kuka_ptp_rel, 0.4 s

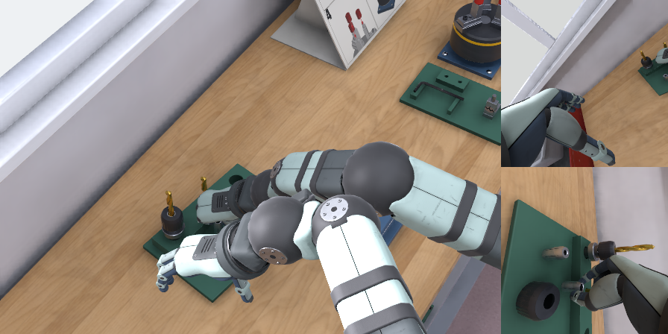R joints 118 -8 -24 89 -14 12 -18, 628 -309 43, 12 -39 -91, 96 29 0, 4, tips 12 28 104, 13 53 105, 5 37 55, -8 34 49. L joints 152 -2 58 84 60 -28 -4, 509 -18 347, 0 0 -100, -100 0 0, 81, tips 13 10 103, 18 -89 104, 3 -89 105, -11 -90 102. Torso joints 731. Base. Camera 258 470 1229, 23 -59 -77, -94 -35 -1

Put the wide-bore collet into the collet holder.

R: PTP_REL {A1 0.56, A2 -0.14, A3 -0.03, A4 0.21, A5 -0.11, A6 -0.36, A7 -0.01}
R: GRIP(0.0)
R: SET_thumb({thumb_x 0.6, thumb_y 1.2, thumb_z -0.4})
R: SET_index({index_x 0.8, index_y -1.2, index_z -0.3})
R: SET_middle({middle_x 0.1, middle_y 1.1, middle_z -1.5})
R: SET_ring({ring_x 0.0, ring_y 1.0, ring_z -0.7})
L: PTP_REL {A1 0.03, A2 0.03, A3 0.03, A4 0.07, A5 0.01, A6 0.02, A7 0.03}
